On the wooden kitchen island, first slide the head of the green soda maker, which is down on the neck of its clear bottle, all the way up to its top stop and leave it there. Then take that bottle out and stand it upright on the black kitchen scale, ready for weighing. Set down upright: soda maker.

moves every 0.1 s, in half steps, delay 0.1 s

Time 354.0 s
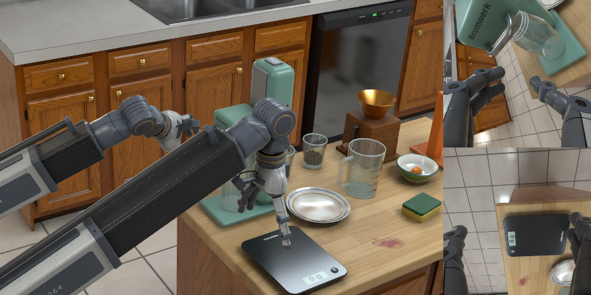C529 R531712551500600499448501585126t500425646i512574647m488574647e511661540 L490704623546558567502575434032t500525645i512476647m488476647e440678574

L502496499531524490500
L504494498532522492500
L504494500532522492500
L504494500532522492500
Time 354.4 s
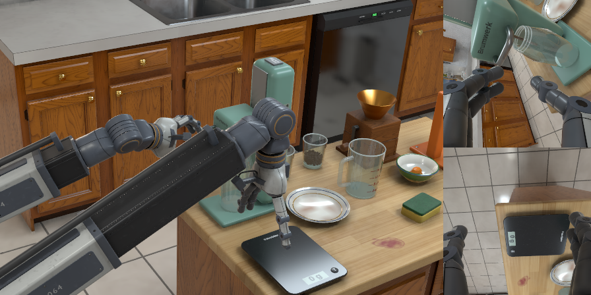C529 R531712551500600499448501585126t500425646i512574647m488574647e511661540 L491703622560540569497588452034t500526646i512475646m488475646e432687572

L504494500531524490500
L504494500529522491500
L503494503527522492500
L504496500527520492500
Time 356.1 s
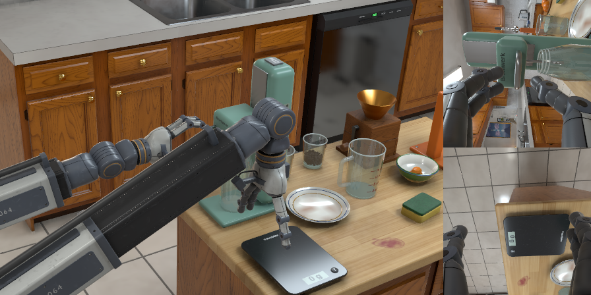C529 R531712551500600499448501585126t500425646i512574647m488574647e511661540 L496700623585500553500600500034t500526646i512475646m488475646e422705579

L518500511
L519498513
L516496510
L515496509
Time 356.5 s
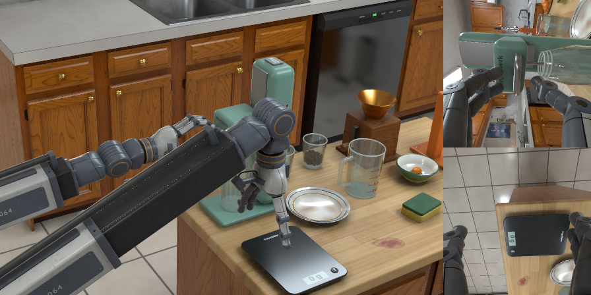C529 R531712551500600499448501585126t500425646i512574647m488574647e511661540 L500701626585500553500600500034t500526646i512475646m488475646e425705581

L510498507
L506498504
hold
L500496500
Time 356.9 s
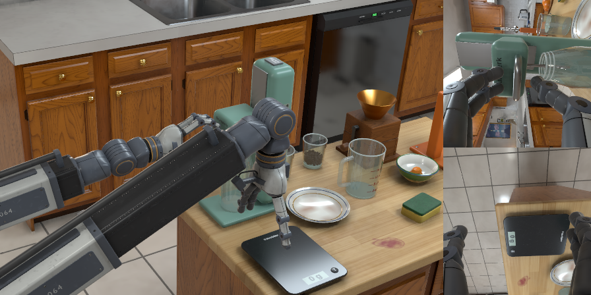C529 R531712551500600499448501585126t500425646i512574647m488574647e511661540 L502701627585500553500600500034t500526646i512475646m488475646e428705583

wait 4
L497496497
L495494498
hold
L497496499
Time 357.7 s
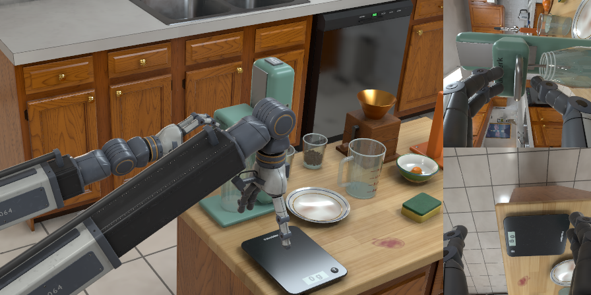C529 R531712551500600499448501585126t500425646i512574647m488574647e511661540 L502700627585500553500600500034t500526646i512475646m488475646e428705583

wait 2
Lt500494500i500505500m500505500
hold
Lt500494500
Lt500494500i500505500m500505500
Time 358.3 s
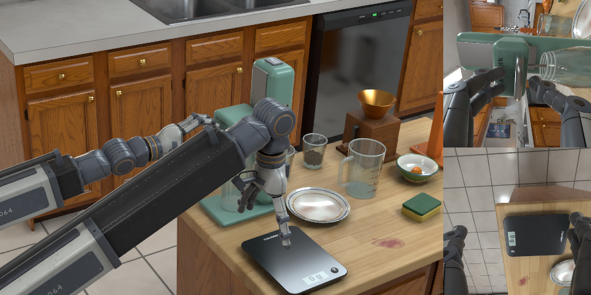C529 R531712551500600499448501585126t500425646i512574647m488574647e511661540 L502700627585500553500600500027t500522646i512478646m488478646e428705583

Lt500494500
Lt500494500i500505500m500505500
Lt500494500i500505500m500505500
Lt500499500i500505500m500505500
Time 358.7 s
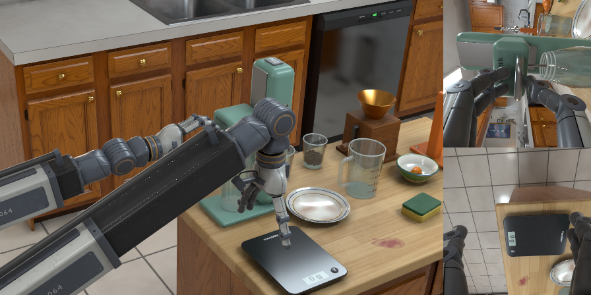C529 R531712551500600499448501585126t500425646i512574647m488574647e511661540 L502700627585500553500600500015t500515646i512483646m488483646e428705583

Li500505500m500505500
Li500505500m500505500
Li500505500m500505500
Li500505500m500505500
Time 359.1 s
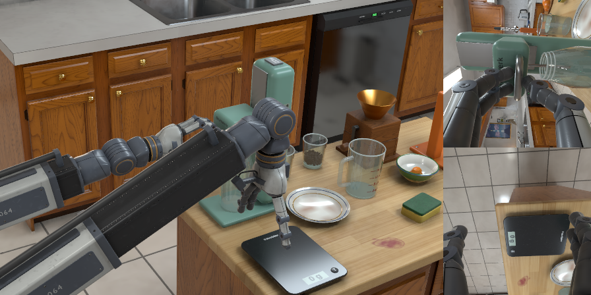C529 R531712551500600499448501585126t500425646i512574647m488574647e511661540 L502700627585500553500600500009t500515646i512489647m488489647e428705583

Lt500497499i500501500m500501500
Lt500487495i500507497m500507497
Lt500478490i500514493m500514493
Lt500473485i500519489m500519489
Li500519490m500519490
Li500520490m500520490
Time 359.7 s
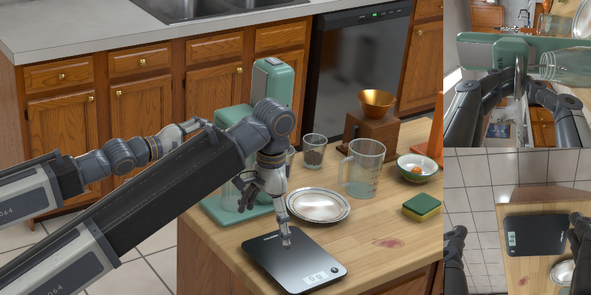C529 R531712551500600499448501585126t500425646i512574647m488574647e511661540 L502700627585500553500600500004t500512645i512492646m488492646e428705583

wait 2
L497494497
L497492497
L496488495
L496482495
L494476496
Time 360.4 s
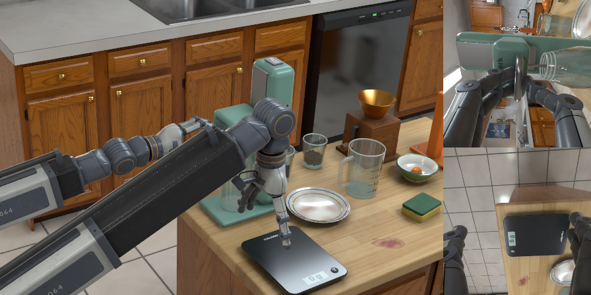C529 R531712551500600499448501585126t500425646i512574647m488574647e511661540 L502700627585500553500600500003t500513645i512492646m488492646e428704583

L494470496
L494470496
L494470496
L494468496
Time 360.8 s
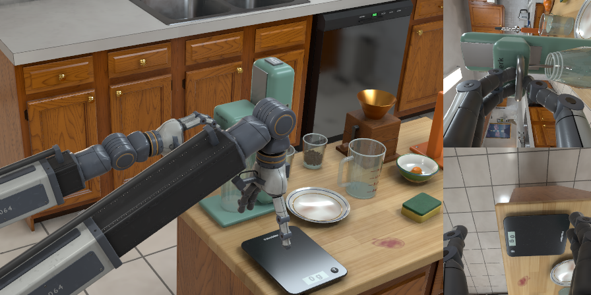C529 R531712551500600499448501585126t500425646i512574647m488574647e511661539 L502697627585501553499600500003t500513645i512493646m488493646e428701583

L494466496i500518491m500517491
L496468495
L496470495
L497468497
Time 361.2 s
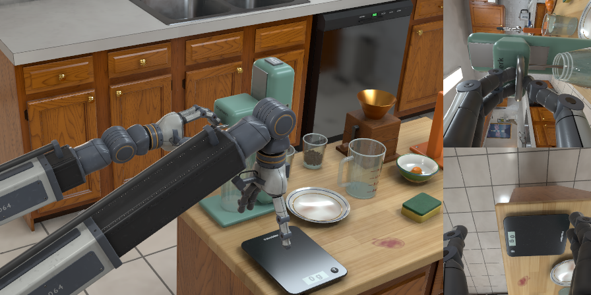C529 R531712551500600499448501585126t500425646i512574647m488574647e511661539 L502692627585501553499600500003t500513645i512493646m488493646e428698583

L497468497
L495470498
L495468498
L495470498
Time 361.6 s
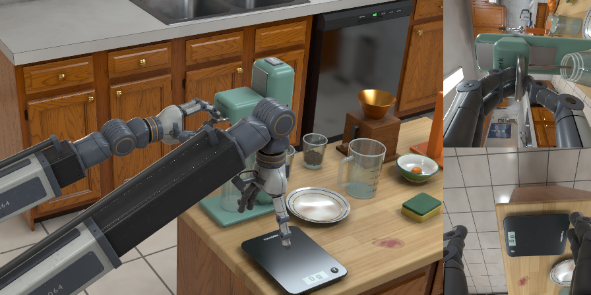C529 R531712551500600499448501585126t500425646i512574647m488574647e511661540 L502688627585500553500600500003t500513645i512493646m488493646e429694583

L495474498502500499500
L497482497
L497486497
hold
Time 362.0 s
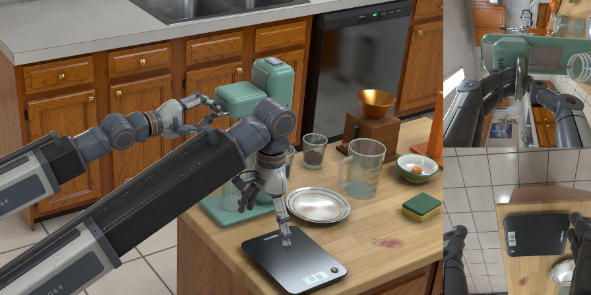C529 R531712551500600499448501586126t500425646i512574647m488574647e511661540 L502684627585500553499600500003t500513645i512493646m488493646e429692584

hold
hold
L497488497
L497482497
L495480498
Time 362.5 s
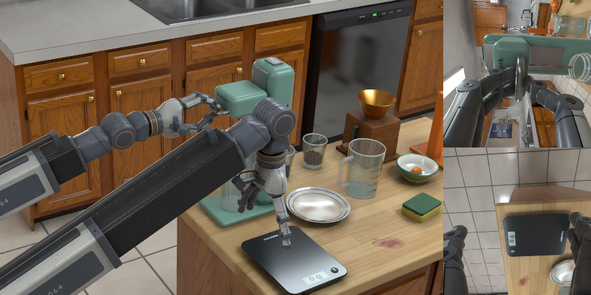C529 R531712551500600499448501585126t500425646i512574647m488574647e511661540 L502684627585500553500600500003t500513645i512493646m488493646e429691584

L495484498
L495488498
hold
hold
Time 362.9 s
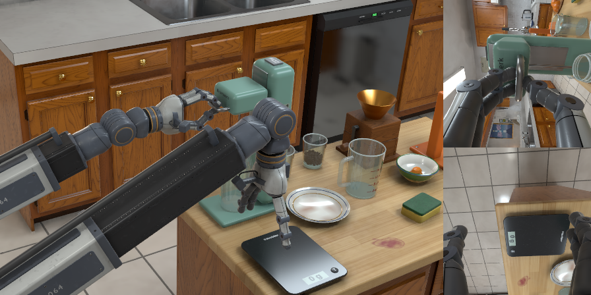C529 R531712551500600499448501586126t500425646i512574647m488574647e511661540 L502682627585500553500600501003t500513645i512493646m488493646e429690584

hold
L497490497
L497486497
L497484497
L497486497
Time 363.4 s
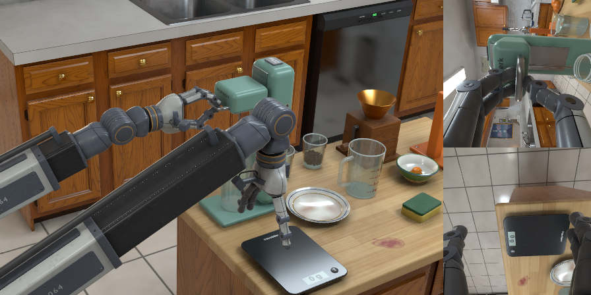C529 R531712551500600499448501585126t500425646i512574647m488574647e511661540 L502681627585500553500600501003t500513645i512493646m488493646e429689584

hold
hold
hold
L495490498
L495488498
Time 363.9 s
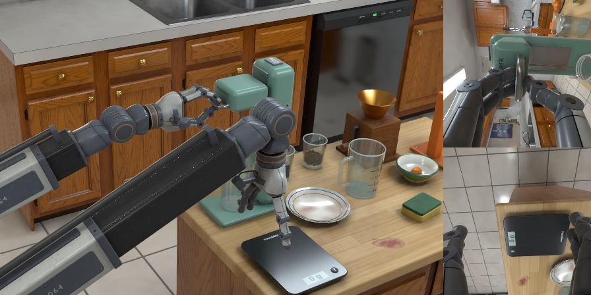C529 R531712551500600499448501585126t500425646i512574647m488574647e511661540 L502680627585500553500600501003t500513645i512493646m488493646e429688584

L495486498
L495488498
L495490498
hold
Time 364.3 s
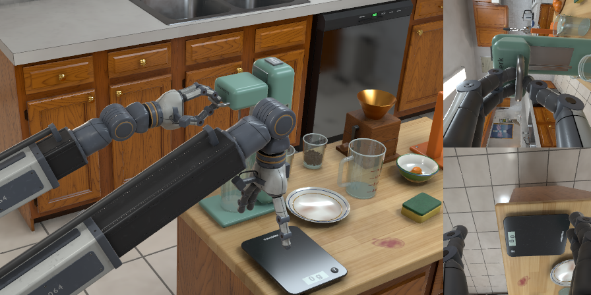C529 R531712551500600499448501586126t500425646i512574647m488574647e511661539 L502678627585500553500600500003t500513645i512493646m488493646e429687584

hold
L495490498
L495488498
L497486497
L496486495
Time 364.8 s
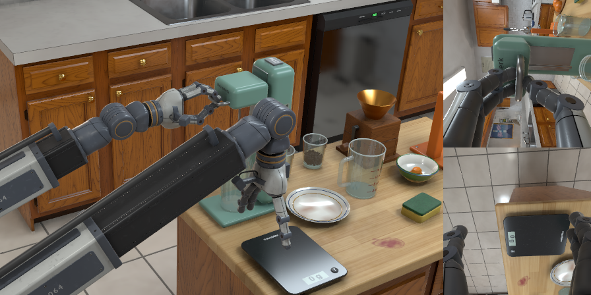C529 R531712551500600499448501585126t500425646i512574647m488574647e511661540 L502678627585500553500600500003t500513645i512493646m488493646e429686584

hold
hold
hold
L497490497
L497488497
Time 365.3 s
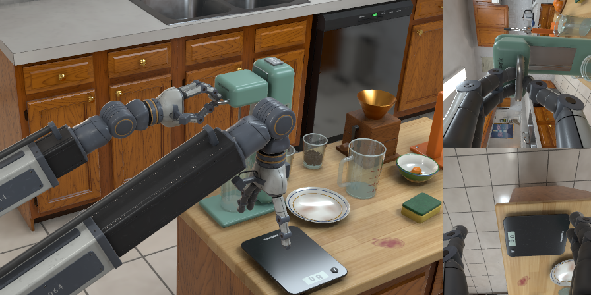C529 R531712551500600499448501585126t500425646i512574647m488574647e511661540 L502677627585500553500600500003t500513645i512493646m488493646e429686584

L497486497
L497486497
hold
hold
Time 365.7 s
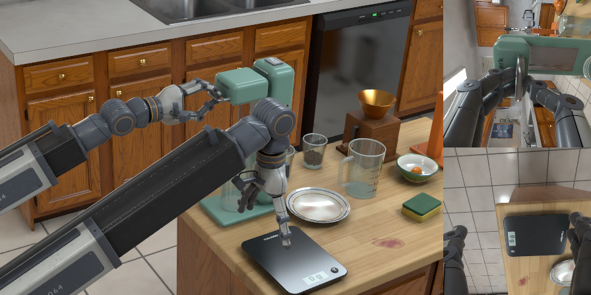C529 R531712551500600499448501585126t500425646i512574647m488574647e511661540 L502675627585500553500600500003t500513645i512493646m488493646e429685584

hold
L497492497
L497488497
L497486497
L497484497
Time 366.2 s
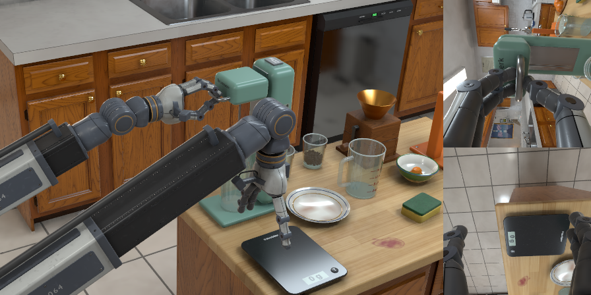C529 R531712551500600499448501585126t500425646i512574647m488574647e511661540 L502675627585500553500600500003t500514646i512493646m488494646e429684584

hold
Lt500472485i500516492m500515492
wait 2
L494490496t500485494i500508497m500508497
Lt500501500i500501500m500501500
Lt500501500i500499500m500499500
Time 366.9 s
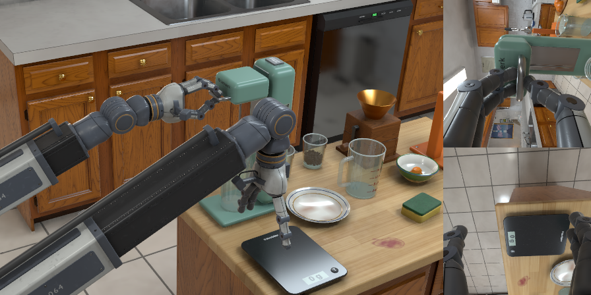C529 R531712551500600499448501585126t500425646i512574647m488574647e511661539 L502674627585500553500600500005t500516646i512494646m488494646e429683584

Lt500501499i500497500m500497500
Lt500500499i500495500m500495500
Lt500503498i500488500m500488500
Lt500511499i500481501m500481501
